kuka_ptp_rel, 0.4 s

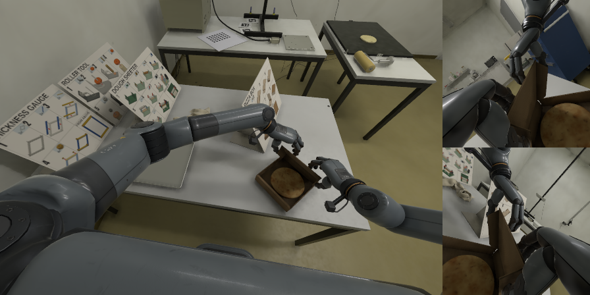R joints 61 99 -119 121 -56 -32 145, 447 -290 879, 31 7 -95, 93 20 32, 47, tips 15 11 124, 26 75 125, 6 75 125, -15 71 121. L joints 59 16 -65 70 102 -43 -54, 534 -193 880, -3 -32 -95, 9 94 -32, 46, tips 15 -13 124, 26 -76 125, 6 -75 124, -15 -71 121. Torso joints 698. Base. Camera 121 11 1443, 57 9 -82, 15 -99 0

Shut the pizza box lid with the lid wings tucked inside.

R: PTP_REL {A1 0.12, A2 -0.35, A3 0.10, A4 0.06, A5 0.83, A6 -0.13, A7 -0.66}
R: GRIP(30.6)
R: SET_thumb({thumb_x -0.1, thumb_y -0.6, thumb_z 0.9})
R: SET_index({index_x 0.0, index_y -1.1, index_z -1.1})
L: GRIP(30.6)
L: SET_thumb({thumb_x -0.9, thumb_y 0.9, thumb_z 0.7})
L: SET_index({index_x -0.2, index_y -1.4, index_z 0.0})
